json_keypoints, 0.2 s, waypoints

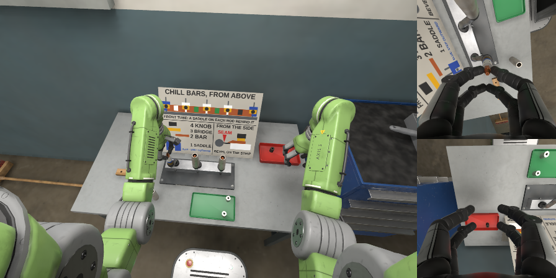R 473 -287 1024, 0 0 -100, -1 100 0, 40, tips 18 -28 147, 18 28 147, -18 28 146, -18 -28 146. L 484 219 982, 0 0 -100, -95 32 0, 9, tips 19 14 146, 18 -11 146, -18 -6 143, -18 6 143. Base. Head 5 55. Camera 105 6 1646, 57 5 -82, 9 -100 0
{"right": {"points": [472.5, -287.1, 1144.1, 473.3, -317.3, 1024.1, 472.7, -257.1, 1024.1], "thumb": [18.4, -28.2, 146.7], "index": [18.4, 27.9, 146.6], "middle": [-18.4, 27.7, 146.3], "ring": [-18.4, -28.4, 146.2]}, "left": {"points": [484.2, 219.4, 1102.4, 470.4, 223.9, 982.4, 497.8, 214.7, 982.4], "thumb": [18.7, 13.5, 146.0], "index": [18.4, -11.4, 145.6], "middle": [-18.4, -6.0, 143.3], "ring": [-18.4, 6.0, 143.3]}, "base": [0.0, 0.0, 0.000], "head": [0.086, 0.959]}

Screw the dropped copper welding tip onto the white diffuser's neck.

{"right": {"points": [473.8, -288.2, 1144.5, 473.8, -317.7, 1024.4, 473.7, -257.5, 1024.7], "thumb": [18.4, -28.3, 146.7], "index": [18.4, 28.0, 146.5], "middle": [-18.4, 27.8, 146.2], "ring": [-18.4, -28.5, 146.2]}, "left": {"points": [489.8, 215.9, 1102.4, 482.4, 221.7, 982.3, 498.5, 209.9, 982.4], "thumb": [18.6, 5.5, 142.3], "index": [18.4, 0.3, 140.0], "middle": [-18.4, 1.4, 139.9], "ring": [-18.4, -1.4, 139.9]}, "base": [0.2, 0.0, 0.000], "head": [0.099, 0.958]}
